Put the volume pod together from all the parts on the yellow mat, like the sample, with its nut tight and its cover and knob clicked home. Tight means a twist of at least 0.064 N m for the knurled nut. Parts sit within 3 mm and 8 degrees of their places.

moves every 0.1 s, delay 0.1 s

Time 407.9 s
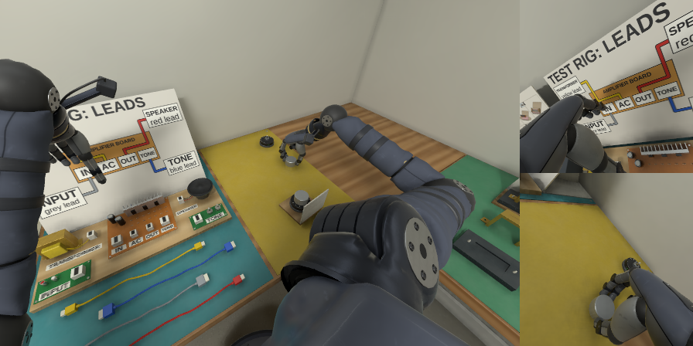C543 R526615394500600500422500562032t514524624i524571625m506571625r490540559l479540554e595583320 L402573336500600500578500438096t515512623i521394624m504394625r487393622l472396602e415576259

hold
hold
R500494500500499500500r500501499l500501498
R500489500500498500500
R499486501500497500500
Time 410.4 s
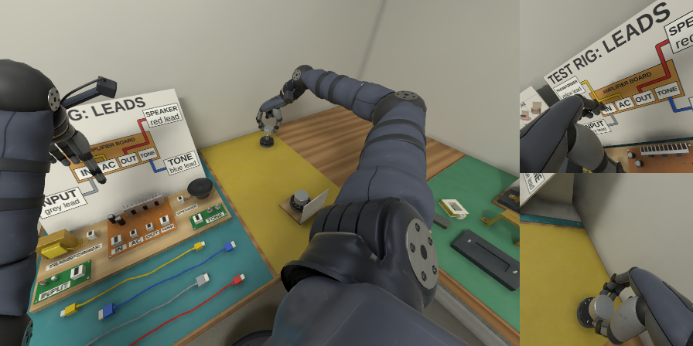C543 R506600425500600500407500537032t515524624i524571625m506571625r490542556l478542551e570549350 L402573336500600500578500438096t515512623i521394624m504394625r487393622l472396602e415576259

R497508505
R498505503501499500500
hold
hold
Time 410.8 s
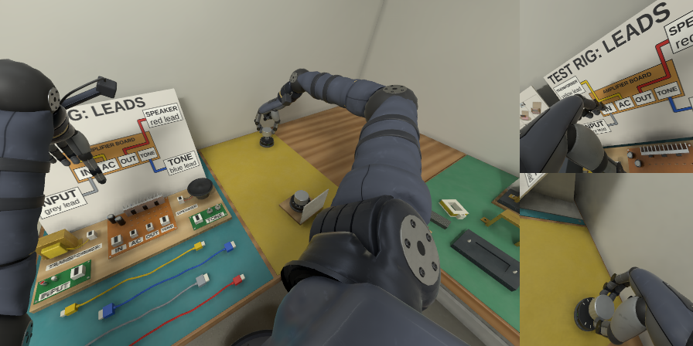C543 R505604427500600500406500535032t515524624i524571625m506571625r489543556l478542551e566547352 L402573336500600500578500438096t515512623i521394624m504394625r487393622l472396602e415576259

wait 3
R500499499
hold
R500499499
hold
hold
R500500500
R500502501
R501504501
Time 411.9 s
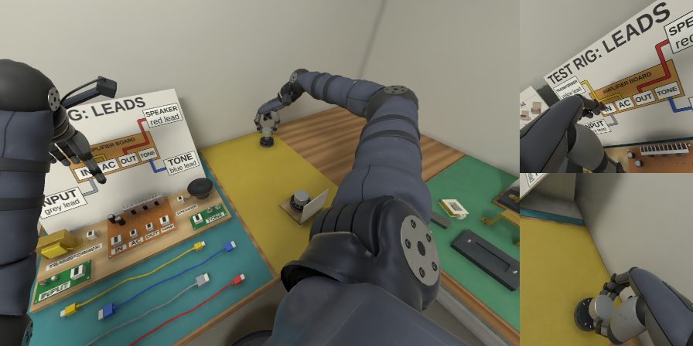C543 R505603427500600501406500535032t515524624i524571625m506571625r489543556l478542551e566547352 L402573336500600500578500438096t515512623i521394624m504394625r487393622l472396602e415576259

R501504501e497496502
R501503500
R499502500
R500502500
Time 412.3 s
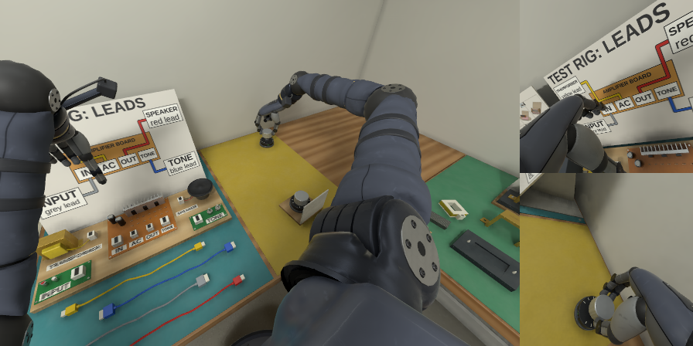C543 R505606427500600500406500535032t515524624i524571625m506571625r489543556l478542551e566547353 L402573336500600500578500438096t515512623i521394624m504394625r487393622l472396602e415576258

hold
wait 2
R500500500
R500502500
R500503500
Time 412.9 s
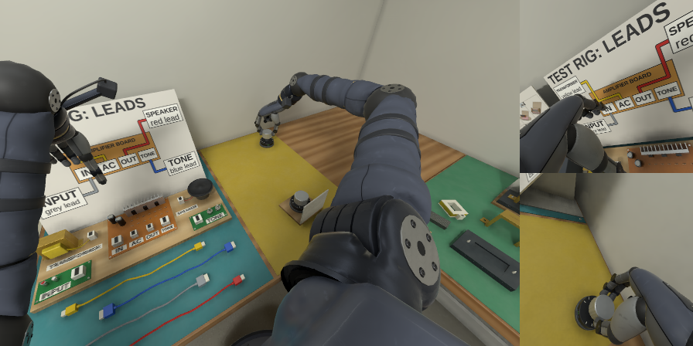C543 R505606427500600501406500535032t515524624i524571625m506571625r489543556l478542551e565547353 L402573336500600500578500438096t515512623i521394624m504394625r487393622l472396602e415576258

R500504500
R500503500
R500503500
R499502499
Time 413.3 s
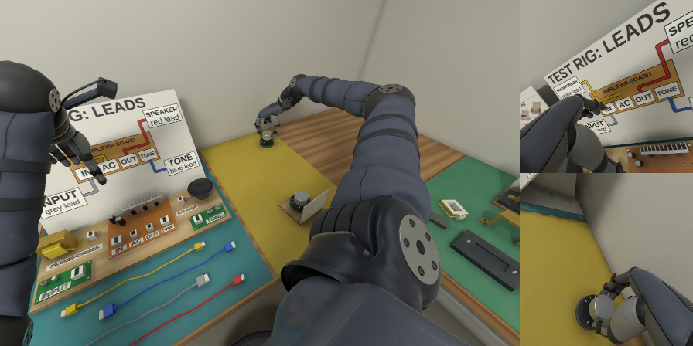C543 R505608427500600501406500535032t515524624i524571625m506571625r489543556l478542551e565547353 L402573336500600500578500438096t515512623i521394624m504394625r487393622l472396602e415576258

R499502499
R500502500
R500502500
R500502500
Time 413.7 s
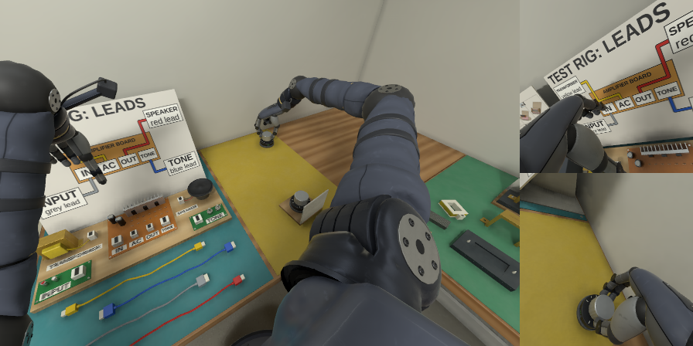C543 R505609427500600501406500535032t515524624i524571625m506571625r489543556l478542551e565547353 L402573336500600500578500438096t515512623i521394624m504394625r487393622l472396602e415576258

R500502500
hold
R499501500
R499501500
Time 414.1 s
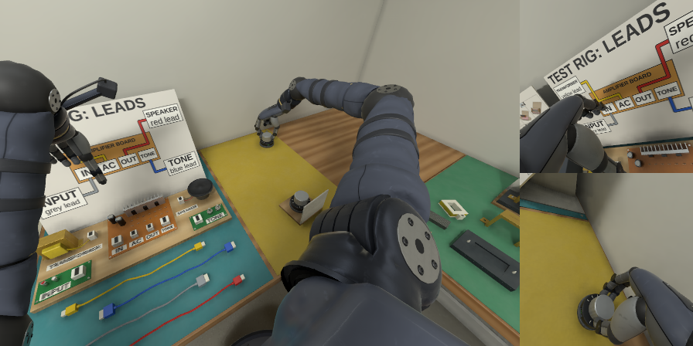C543 R505610427500600501406500535032t515524624i524571625m506571625r489543556l478542551e564547353 L402573336500600500578500438096t515512623i521394624m504394625r487393622l472396602e415576258

R500501500
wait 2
R500501500
R500503500
hold
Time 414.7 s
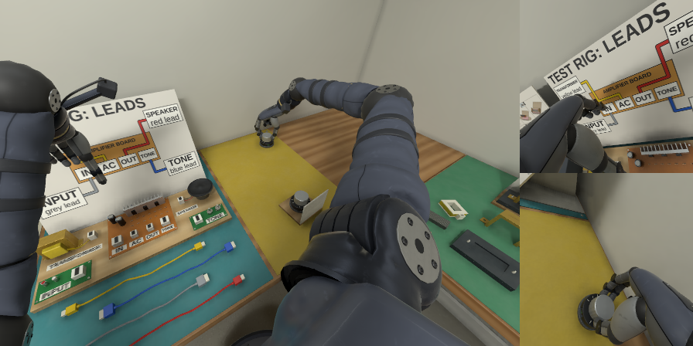C543 R505610428500600501406500535032t515524624i524571625m506570624r489543556l478542551e564547353 L402573336500600500578500438096t515512623i521394624m504394625r487393622l472396602e415576259

R500504500
hold
R500504500499500500500
hold
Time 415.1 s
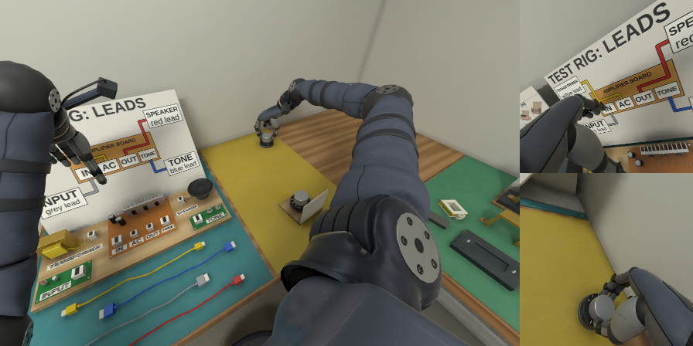C543 R505611428500600501406500535032t515524624i524571625m506570624r489543556l478542551e564547354 L402573336500600500578500438096t515512623i521394624m504394625r487393622l472396602e415576259

R500505500
hold
R500505500
hold
R500506500
hold
Rt503522495i498489498
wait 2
R500502501
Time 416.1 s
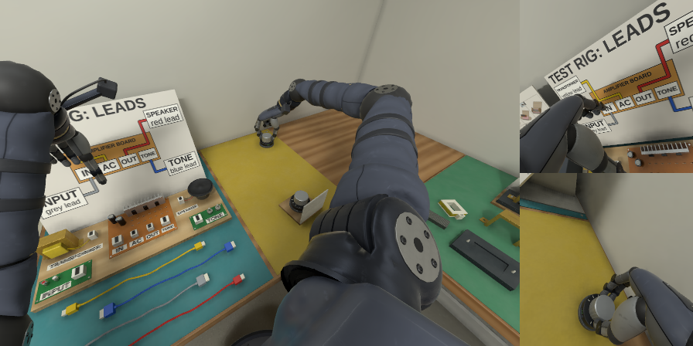C543 R504611428499600500406499535032t514523624i523570625m506570624r489543556l478542551e564547354 L402573336500600500578500438096t515512623i521394624m504394625r487393622l472396602e415576259

R501503501
R501503500
R501502500e499496500
R500501500t503521495i499490498
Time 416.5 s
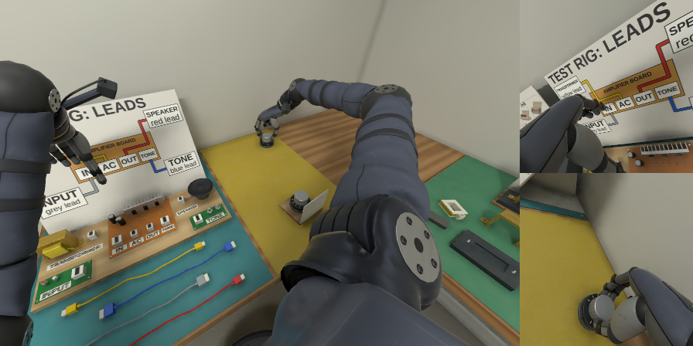C543 R505611428500600500406500535032t514523624i523570625m506570624r489543556l478542551e564547354 L402573336500600500578500438096t515512623i521394624m504394625r487393622l472396602e415576259

Rt503520495m500493498
Rt503519495
hold
Rt503518495i498491498
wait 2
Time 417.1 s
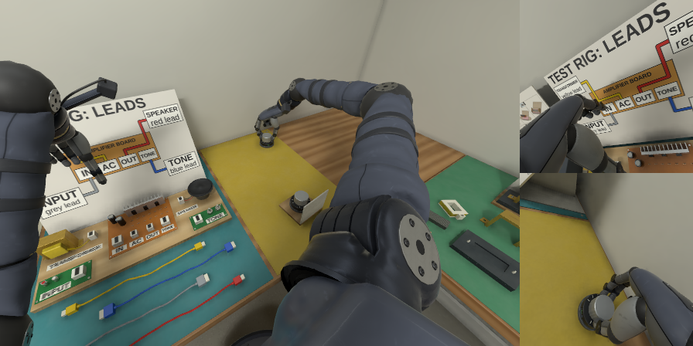C543 R505611428500600500406500535032t515523624i523571625m506570624r489543556l478542551e564546354 L402573336500600500578500438096t515512623i521394624m504394625r487393622l472396602e415576259

Rt503520495i499490498
Rt503522494i499489497m500492497
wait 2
R500499500
R499498500
R499497500
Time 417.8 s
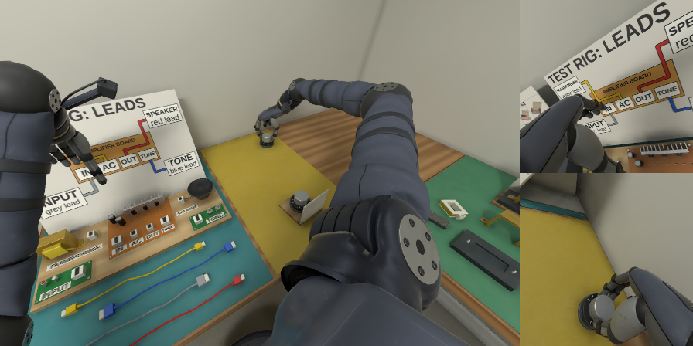C543 R505611428500600500406500535032t515523624i523571625m507570624r489543556l478542551e564546354 L402573336500600500578500438096t515512623i521394624m504394625r487393622l472396602e415576259

R499495500
hold
hold
hold
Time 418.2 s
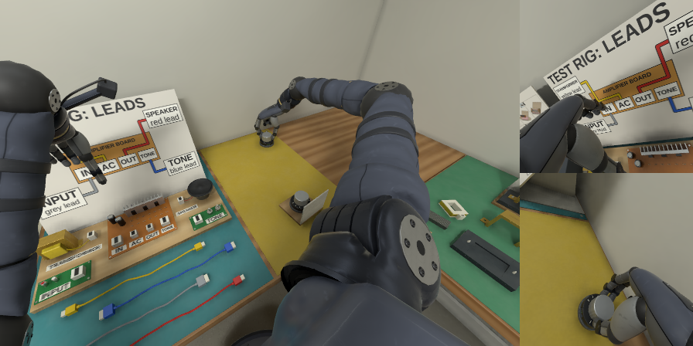C543 R504610427500600500406500535032t515523624i523571625m507570624r489543556l478542551e564546353 L402573336500600500578500438096t515512623i521394624m504394625r487393622l472396602e415576258

R500498499
hold
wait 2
R499500499
R499502499
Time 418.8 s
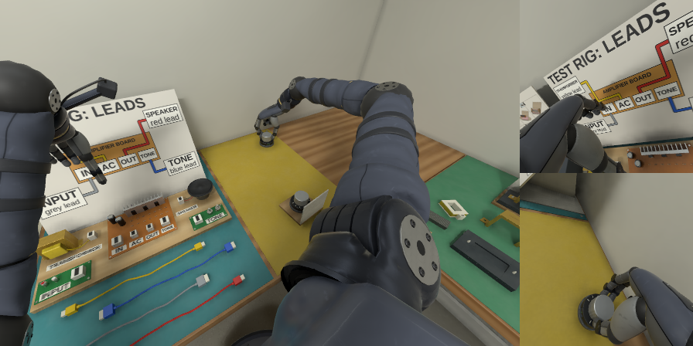C543 R504610427500600500406500535032t515523624i523571625m507570624r489543556l478542551e564546353 L402573336500600500578500438096t515512623i521394624m504394625r487393622l472396602e415576258

R500502499
hold
R500501499
hold
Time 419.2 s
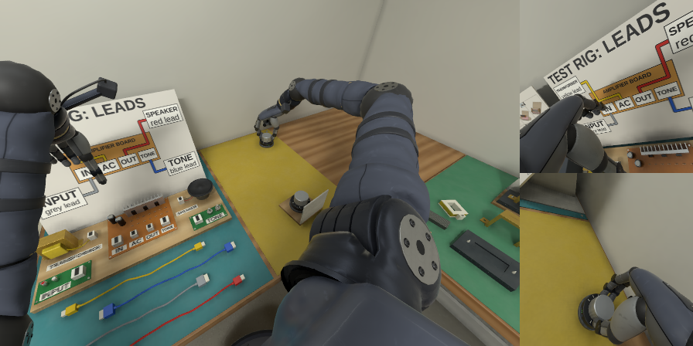C543 R504611427500600500406500535032t515523624i523571625m507570624r489543556l478542551e564546354 L402573336500600500578500438096t515512623i521394624m504394625r487393622l472396602e415576258

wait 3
Rt501511498i499494499m500496499
Rt501500500i500499500m500499500
Rt500499500i500502500m500501500
Rt500498500i500503500m500503500
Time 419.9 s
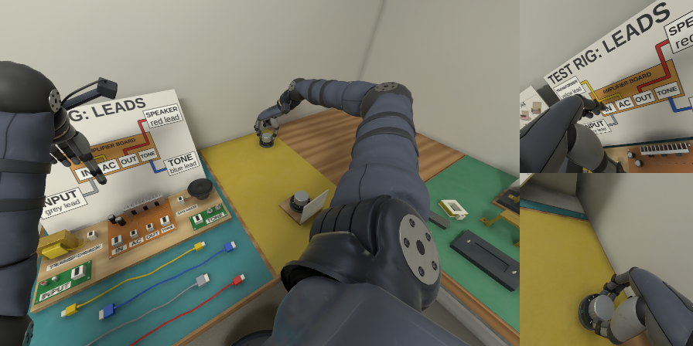C543 R504611427500600500406500535035t515521624i523572625m507571624r489543556l478542551e564546354 L402573336500600500578500438096t515512623i521394624m504394625r487393622l472396602e415576259

Rt500497500i500504500m500504500
Rt500492500i500508500m500509500r500499502l500499501
Rt500484500i500515500m500516501r500498504l501498505
Rr500499503l500499504
Rr500499506l501498504
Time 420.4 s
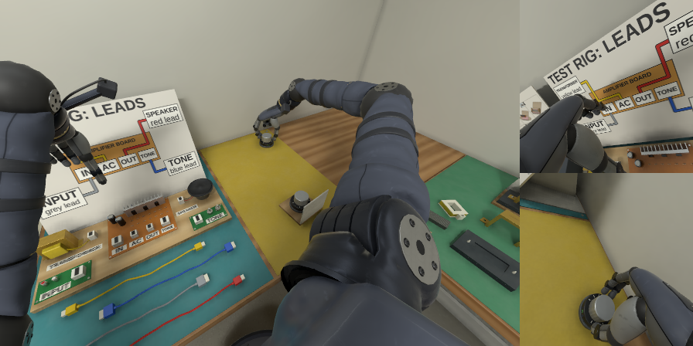C543 R504611427500600500406500535052t515513625i523581625m507580625r490542558l478540552e564546353 L402573336500600500578500438096t515512623i521394624m504394625r487393622l472396602e415576258

Rm500503500l500499504
Rr500499505l501499504
Rr500500502
Rr500500502
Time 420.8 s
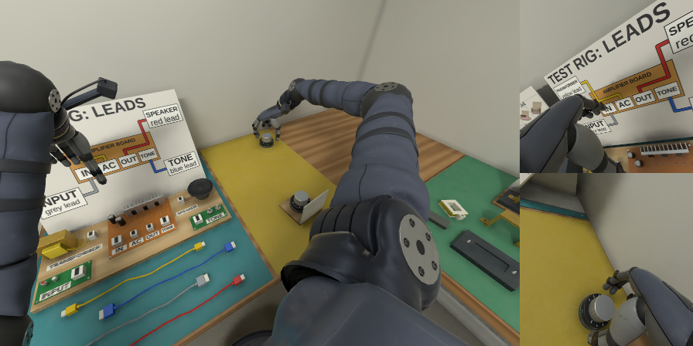C543 R504611427500600500406500535070t515504624i523589625m507589625r490540565l479539559e564546354 L402573336500600500578500438096t515512623i521394624m504394625r487393622l472396602e415576258

Rl500500501
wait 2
R500496500
R500490500500501500500
R500483500
